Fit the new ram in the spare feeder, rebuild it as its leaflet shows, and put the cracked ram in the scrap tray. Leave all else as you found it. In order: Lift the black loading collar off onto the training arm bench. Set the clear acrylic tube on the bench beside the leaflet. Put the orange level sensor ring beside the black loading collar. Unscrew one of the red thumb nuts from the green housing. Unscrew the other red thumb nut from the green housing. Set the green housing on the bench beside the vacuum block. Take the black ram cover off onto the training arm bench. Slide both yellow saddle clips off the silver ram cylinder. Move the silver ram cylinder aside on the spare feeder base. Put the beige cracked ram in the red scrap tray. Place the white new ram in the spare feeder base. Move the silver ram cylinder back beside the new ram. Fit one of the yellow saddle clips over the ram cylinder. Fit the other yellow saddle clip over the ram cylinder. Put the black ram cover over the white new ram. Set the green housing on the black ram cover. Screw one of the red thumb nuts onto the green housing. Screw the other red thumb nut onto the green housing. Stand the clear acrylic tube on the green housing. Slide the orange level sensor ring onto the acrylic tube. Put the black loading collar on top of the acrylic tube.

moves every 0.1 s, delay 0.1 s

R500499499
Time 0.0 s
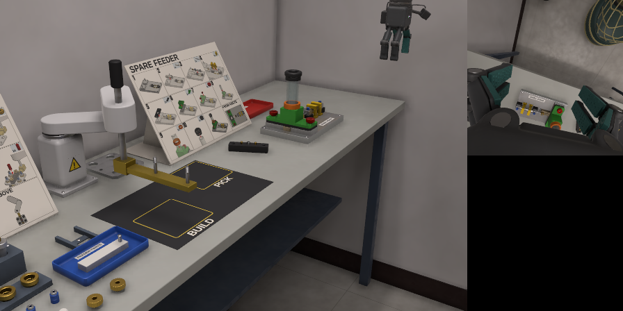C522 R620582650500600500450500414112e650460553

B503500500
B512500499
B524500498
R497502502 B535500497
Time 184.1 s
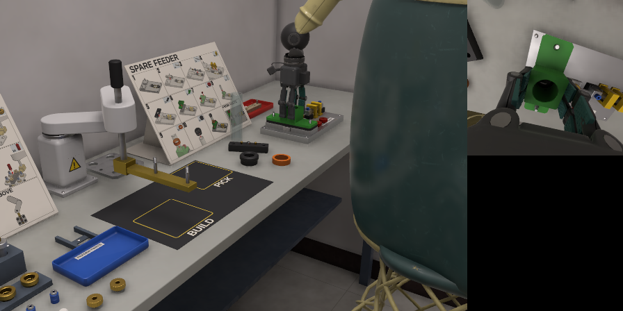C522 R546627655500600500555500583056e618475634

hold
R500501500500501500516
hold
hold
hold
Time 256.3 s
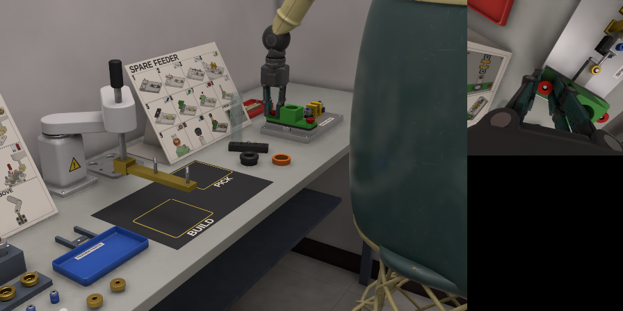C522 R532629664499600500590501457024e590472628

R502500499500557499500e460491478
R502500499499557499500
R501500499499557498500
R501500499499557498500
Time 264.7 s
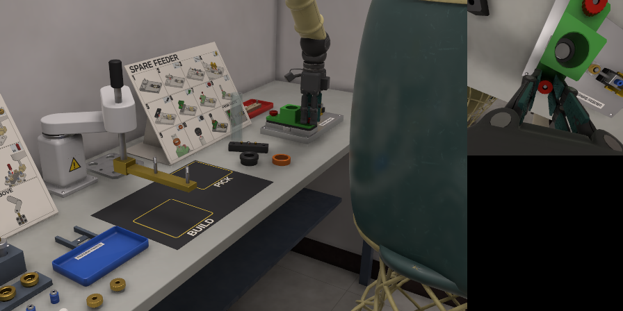C522 R559629646499600500539500592024e525477580

R501499499500501499508
hold
hold
R500497500
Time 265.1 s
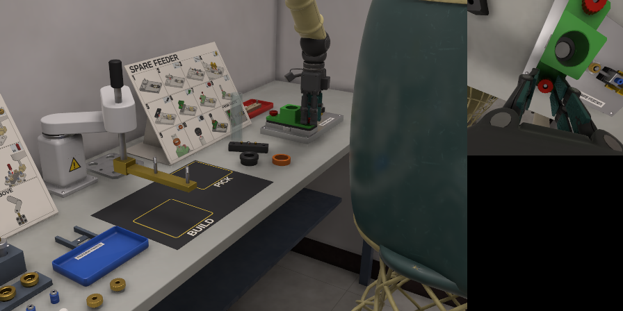C522 R560629646500600500539500592032e524477579

R500488500
R500476500e499491483
R498463500e499486473
R493455500e499483466
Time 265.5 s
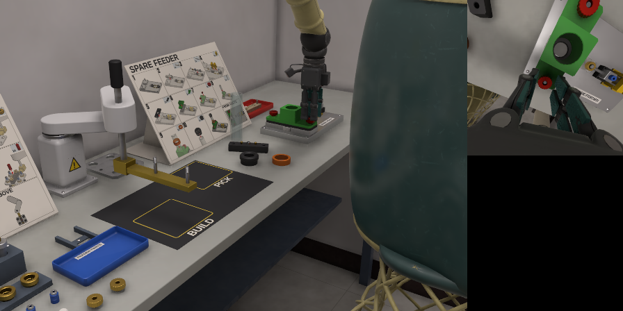C522 R560624646500600500539500592032e524475576

R482455500e498484464
R470462500500500500522e508478471
R458477499e516476483
R451489500e513483491
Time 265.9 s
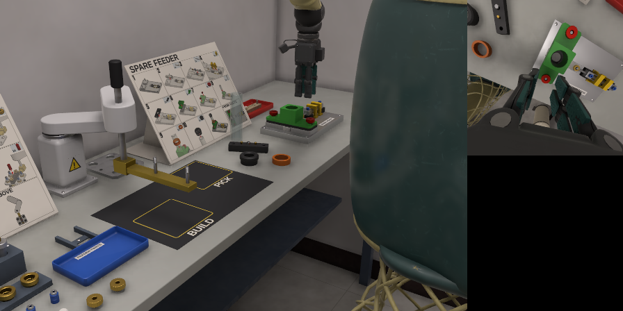C522 R552605646500600500540500592035e525466561

R447496500e507491495
R446498499e503496497
R446499498e501499499
R447499498e502499502
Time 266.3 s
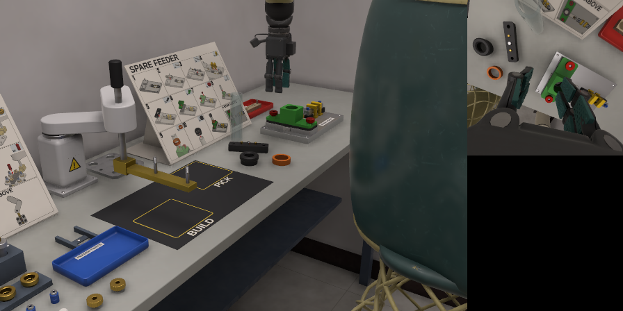C522 R530602645500600500540500592054e528462558

R449499498e499502501
R453499498e498503502
R463500498e500501505
R476499498e500501504
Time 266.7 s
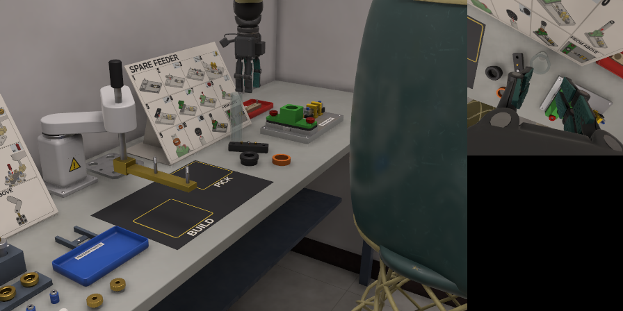C522 R508602644500600500540500592054e527463558

R489499499
hold
hold
R501500500
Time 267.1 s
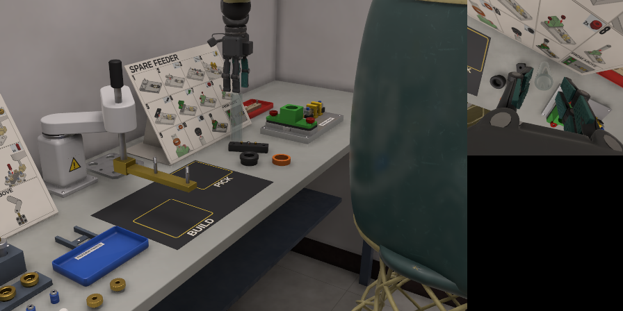C522 R501602644500600500540500592054e527464558

hold
hold
R501500500
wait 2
R500501500
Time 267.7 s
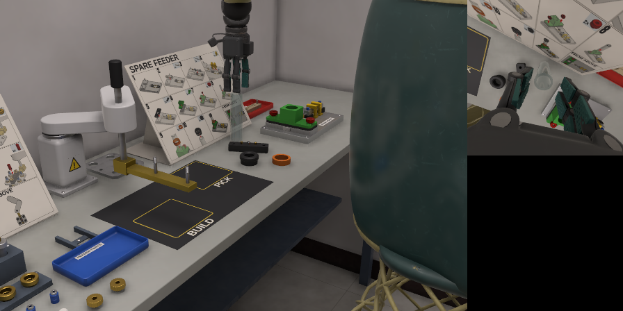C522 R502602644500600500539500592054e527463559

R500507499
R500515497
R500521498
R499523500
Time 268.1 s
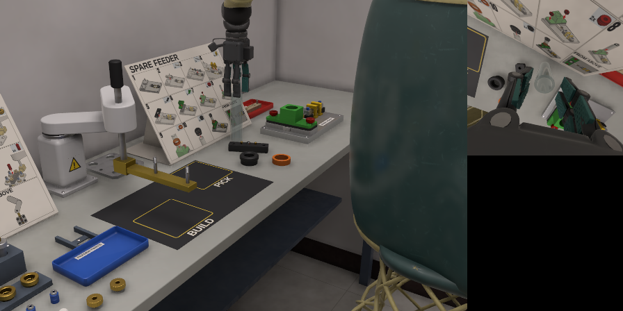C522 R502607643500600500539500592054e526465560

R499521499
R500516499
R501507499
hold
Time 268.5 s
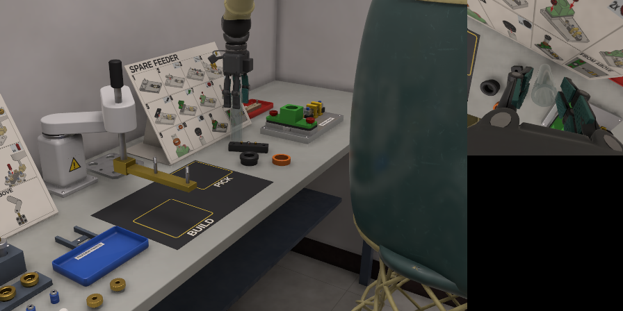C522 R502615643500600500540500592054e524469564

R500500499
hold
hold
R500499500
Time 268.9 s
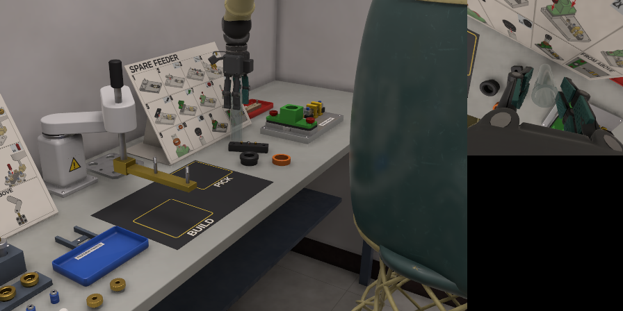C522 R502615643500600500540500592054e524469564

hold
R499499500
R499499500
hold
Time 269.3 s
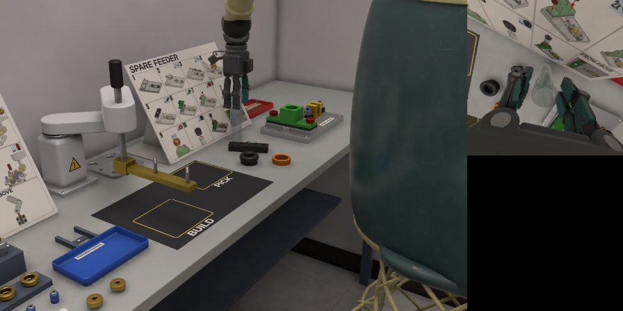C522 R502615643500600500540500592054e524469564

hold
R500500499500500500471
hold
hold
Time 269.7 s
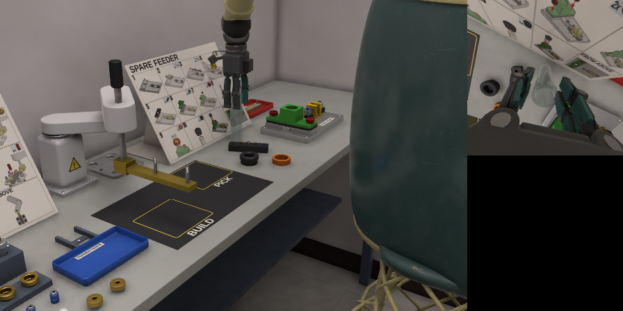C522 R502615643500600500540500592040e524469564

R500500500
R501494500
R501485499
R506474500
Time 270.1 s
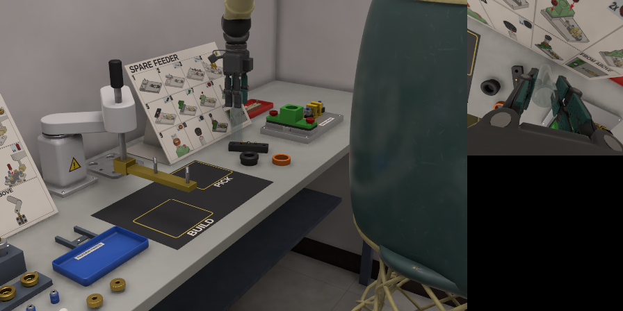C522 R502613643500600500540500592035e524469564

R514463502
R526462506
R538469510
R544477511
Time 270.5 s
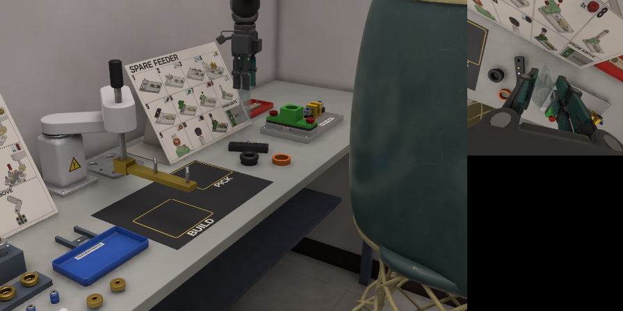C522 R510599645499600501539500592035e530460559

R545480511
R545480511
R546479511
R546482512
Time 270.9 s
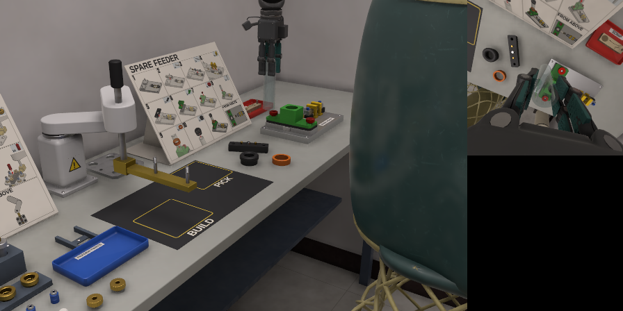C522 R529590650499600500539500592035e541452562

R543489512
R532500509
R516512504
R504514501
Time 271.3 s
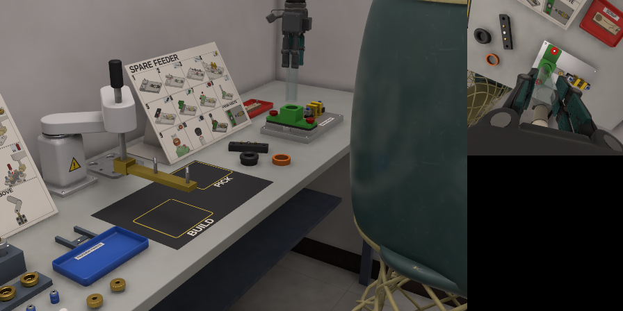C522 R546587655499600500540500592035e551447567

hold
hold
hold
hold
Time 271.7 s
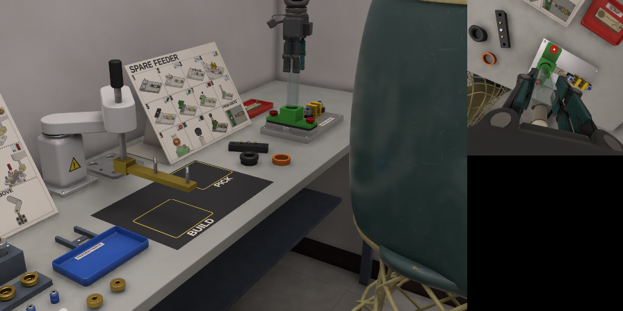C522 R546590655500600500539500592035e550448569

R499503500
R498505500
R499506500
R500505500
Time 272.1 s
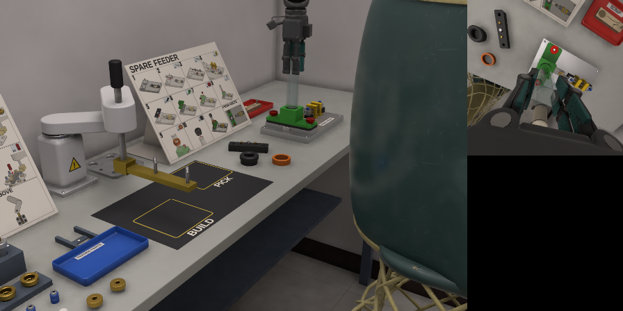C522 R545592655500600500540500592035e550448570

hold
hold
hold
R500508499
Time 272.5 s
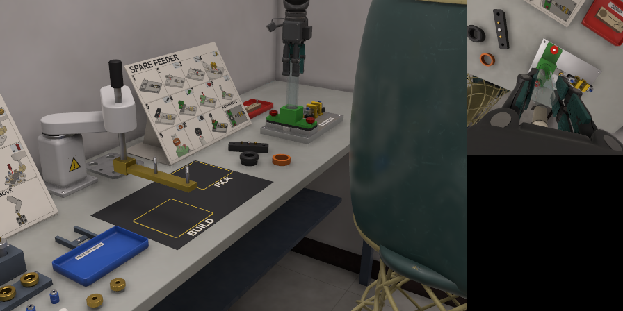C522 R545593655499600500540500592035e550449571

R499517499
R499521500
R500520500
R500516499
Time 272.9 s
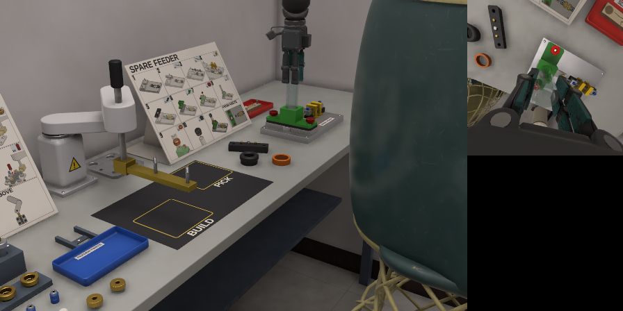C522 R545600655500600500540500592035e549451575

R500511499
R500505500
R500501500
hold
hold
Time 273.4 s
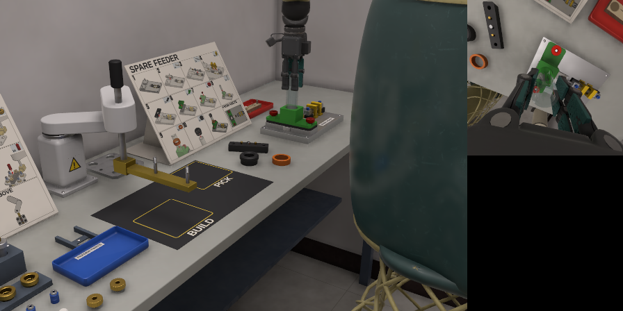C522 R545604655500600500540500592035e548454579

R500501500500500500519
hold
hold
hold
R500493499
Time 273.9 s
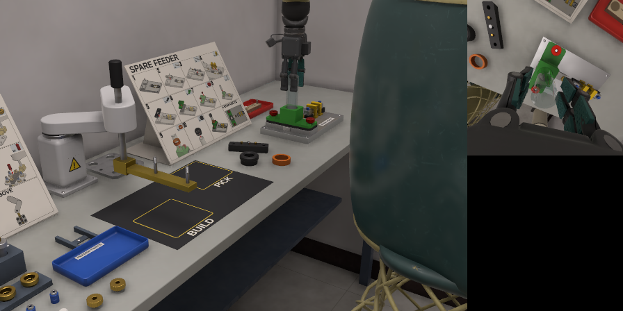C522 R545604655500600500540500592054e548454579

R500484499
R500471499
R500458498
R498458491e507482468
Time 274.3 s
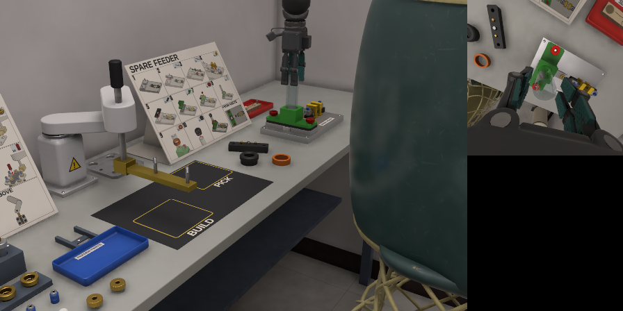C522 R545598655500600500540500592054e549451574

R495470478e505484466
R493492467500500500512
R491516463
R491531462
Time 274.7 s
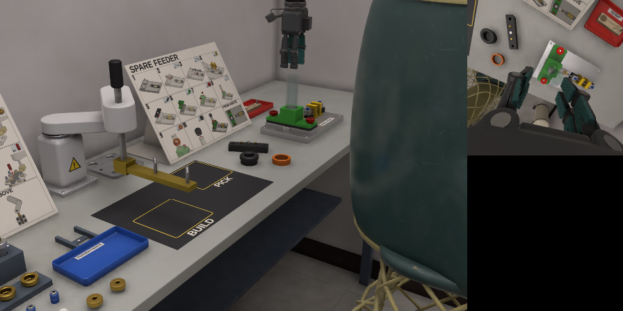C522 R544586647499600501539500592055e551444560

R492536463
R493535463
R493535462
R493535462
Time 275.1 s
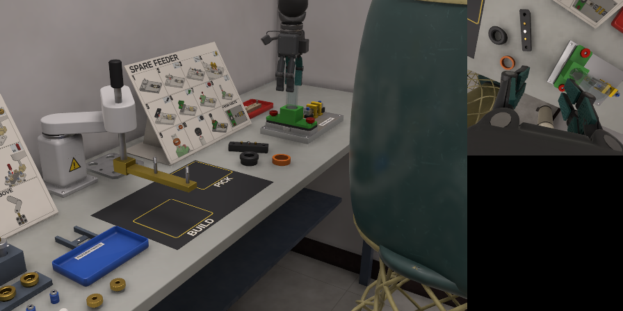C522 R540600631500600501540500592066e547446558

R491536464
R490536464
R491536462
R492535462
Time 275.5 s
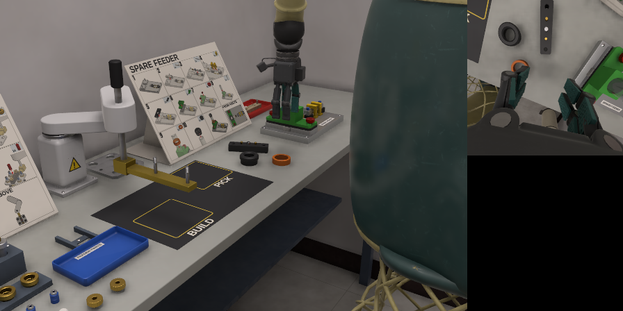C522 R537616615500600501540499592066e543450562

R494534465
R496531473
R498525485
R499516494
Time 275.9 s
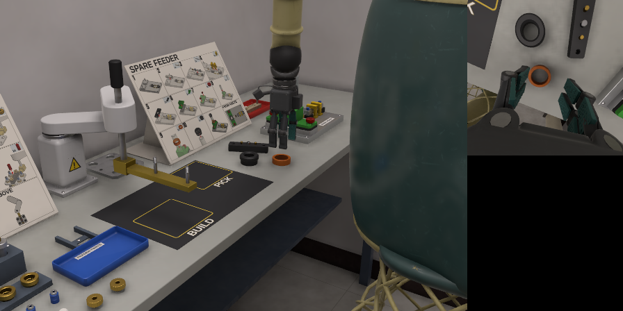C522 R534631600500600501540499592066e540456572

R500507498
hold
hold
hold
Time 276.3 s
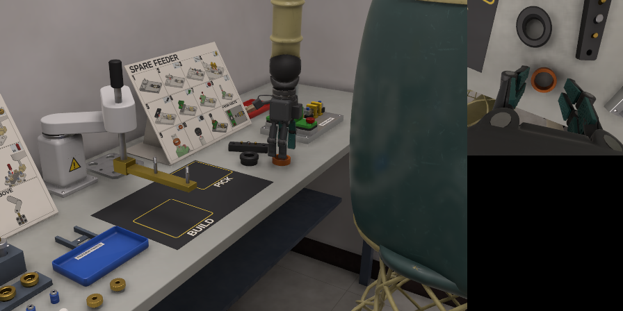C522 R534635598499600501540500592066e541459579

R500505499
R500510498
R500512499
R500511500
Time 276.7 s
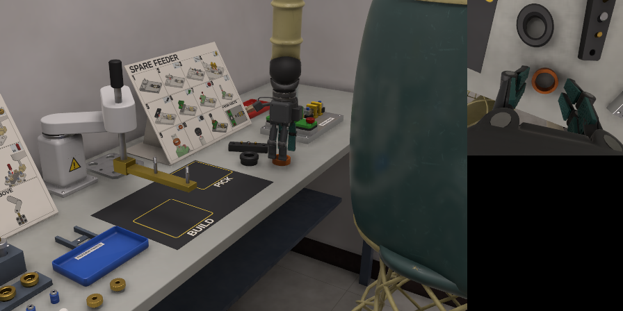C522 R534638598499600500540500592066e541461582

R500506499
hold
hold
hold
